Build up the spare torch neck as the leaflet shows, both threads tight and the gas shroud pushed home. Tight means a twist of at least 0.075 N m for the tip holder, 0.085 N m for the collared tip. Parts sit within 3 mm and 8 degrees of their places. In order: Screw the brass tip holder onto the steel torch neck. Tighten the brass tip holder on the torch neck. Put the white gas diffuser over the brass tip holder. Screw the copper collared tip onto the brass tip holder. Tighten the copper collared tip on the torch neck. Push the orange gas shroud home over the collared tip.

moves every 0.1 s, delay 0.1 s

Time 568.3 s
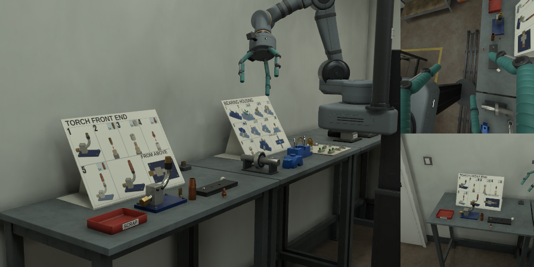C509 R555527701493580440401486493128e615448744

hold
B500504500
B500515500
B500530500
B500544500
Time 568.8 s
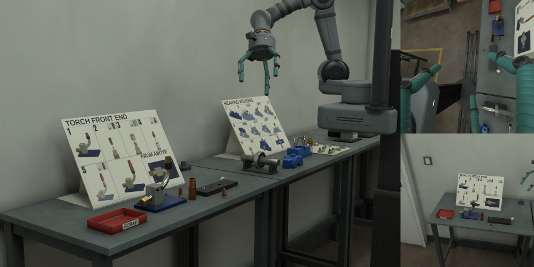C509 R553527699493580440401486493128e614448742

B500553500
B500558499
B500557499
B499553500
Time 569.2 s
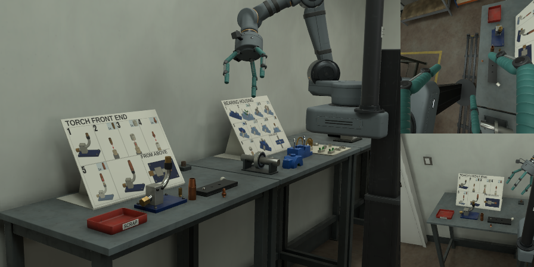C509 R538527679493580440401486493128e601448724

B499545500
B500534500
B500520500
hold
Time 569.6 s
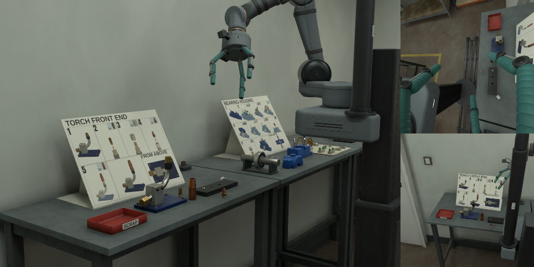C509 R527528664493580441401486493128e588448708

hold
hold
hold
hold
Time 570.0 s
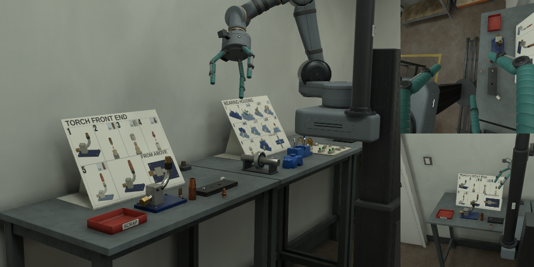C509 R528527665493580440401486493128e588448707

hold
hold
hold
hold
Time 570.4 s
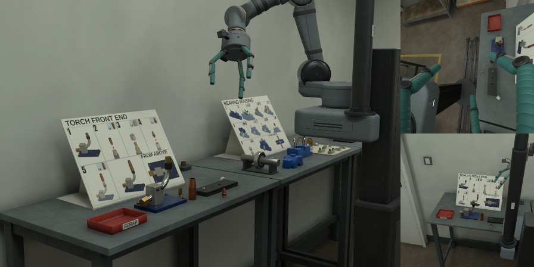C509 R527527664493580440401486493128e588448707

hold
R496502502502494504460
R491505504504487509460
R484514504507477515460
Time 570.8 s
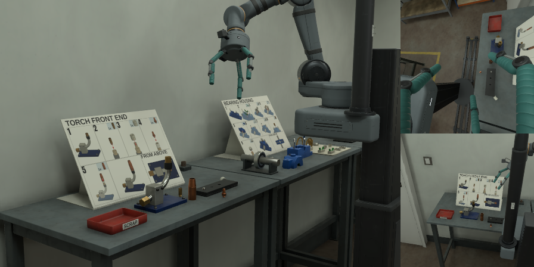C509 R526528665493581441403482486126e587448707

R481523502509468521460
R479528499510463523460
R479531498511460523460
R480533497511459522460
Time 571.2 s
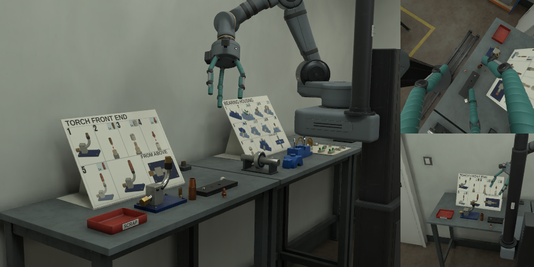C509 R518538665495586450431461440093e577450705

R480534496511458521460
R480535496511457520460
R480535495511457519463
R481535494510457517500
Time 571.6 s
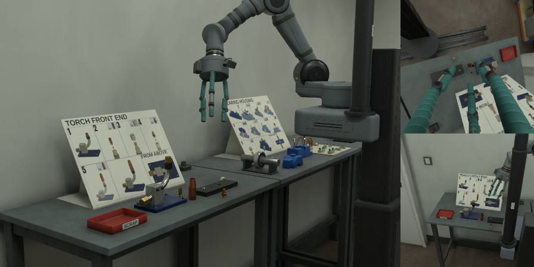C509 R509553664497592461495461408057e564455700

R481536494510455516500
R481536494510455515500
R481537494510455513500
R481536494509455511500
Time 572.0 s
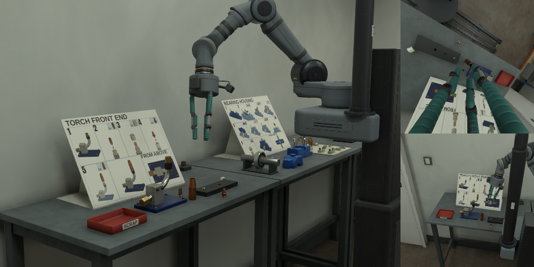C509 R501569661497596473562481424033e551463693

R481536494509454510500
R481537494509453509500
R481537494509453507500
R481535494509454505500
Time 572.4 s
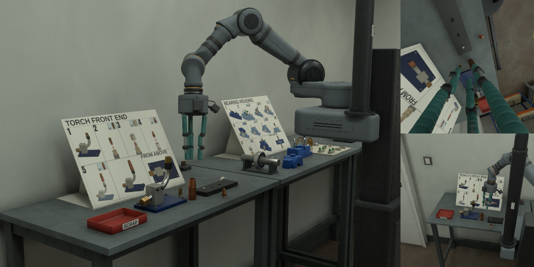C509 R492586658499599485598498482033e539474685

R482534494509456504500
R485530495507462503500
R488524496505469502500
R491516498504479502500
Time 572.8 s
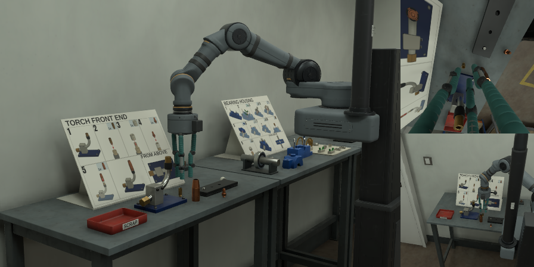C509 R485600656501600497590501543034e528487675

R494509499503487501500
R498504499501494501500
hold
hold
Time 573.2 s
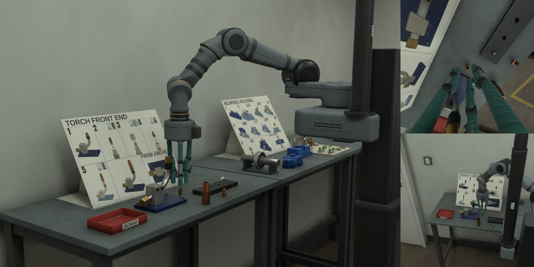C509 R483604655500600500581500559034e525491672

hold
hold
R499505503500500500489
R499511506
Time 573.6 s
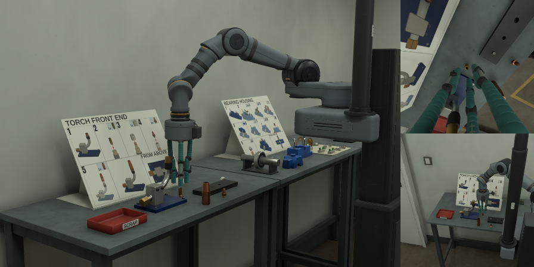C509 R483604655500600500581500558033e525491672

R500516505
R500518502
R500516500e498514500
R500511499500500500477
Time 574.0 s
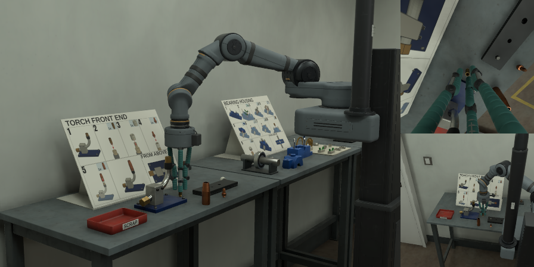C509 R483611657500600500581500558023e523496672

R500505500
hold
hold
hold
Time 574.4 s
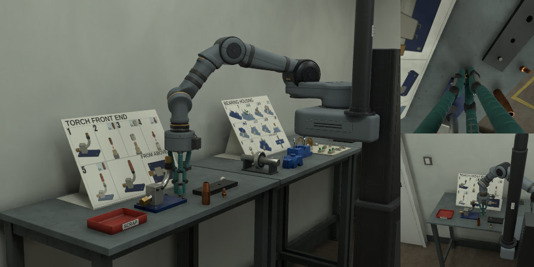C509 R483613657500600500581500558011e523498672

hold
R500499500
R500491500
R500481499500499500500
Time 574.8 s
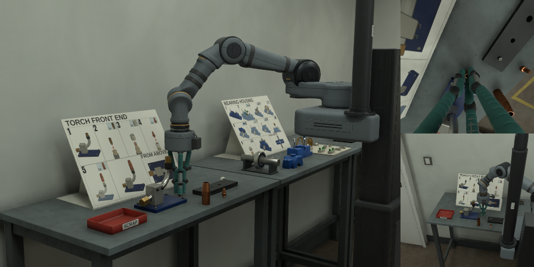C509 R483612657500600500581500558010e523498672

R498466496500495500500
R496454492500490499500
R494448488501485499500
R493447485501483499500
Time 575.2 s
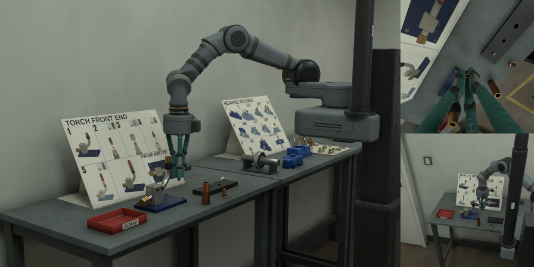C509 R482596654500600499574501567010e526489673

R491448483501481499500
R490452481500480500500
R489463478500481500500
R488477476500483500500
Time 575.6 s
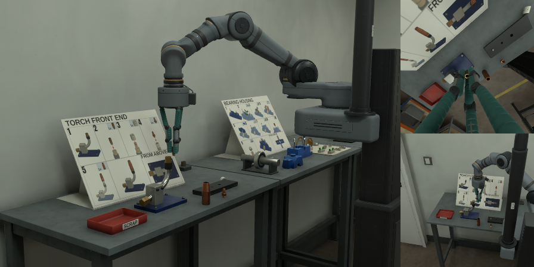C509 R478574647499600499553501585010e529479669

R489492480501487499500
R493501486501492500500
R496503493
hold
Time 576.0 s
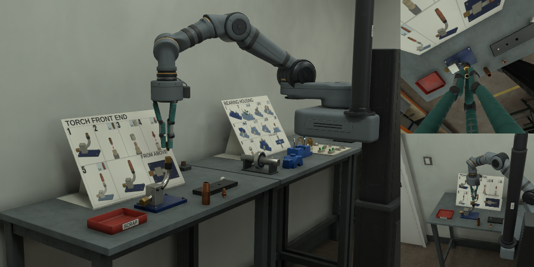C509 R474571639500600501538499593010e526480662

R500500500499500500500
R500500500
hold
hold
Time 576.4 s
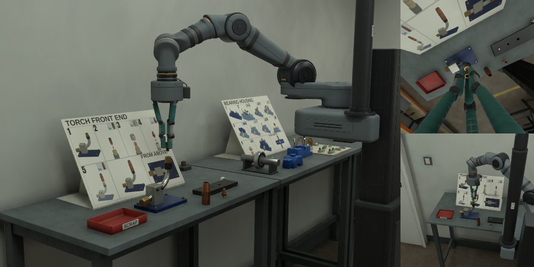C509 R474571639500600500538500593010e526480662

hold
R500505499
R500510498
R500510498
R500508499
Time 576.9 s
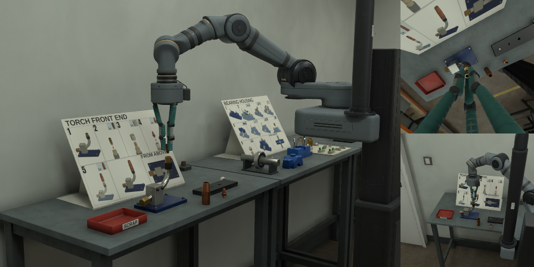C509 R474573639500600500538500593010e525481662

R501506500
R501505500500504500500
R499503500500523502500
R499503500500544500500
